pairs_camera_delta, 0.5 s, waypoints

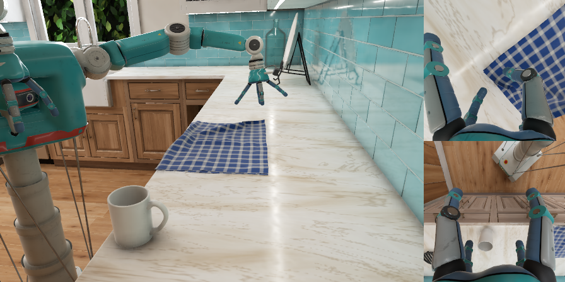R -396 -46 626, 3 93 36, 81 -24 53, 126, tips 0 -73 123, 72 0 123, 0 72 123, -72 0 123. L 194 -155 1217, 16 97 20, -4 21 -98, 43, tips 0 28 123, 96 0 108, 0 -29 124, -96 0 109. Camera 401, -3 -93 -36

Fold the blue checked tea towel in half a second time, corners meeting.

R: position x=+0 y=+0 z=+0 | L: position x=+2 y=+25 z=+11 rotation rx=+6.3 ry=+2.8 rz=+6.8 thumb thumb_x=+0 thumb_y=+0 thumb_z=+0 index index_x=+0 index_y=+0 index_z=+0 middle middle_x=+0 middle_y=+0 middle_z=+0 ring ring_x=+0 ring_y=+0 ring_z=+0
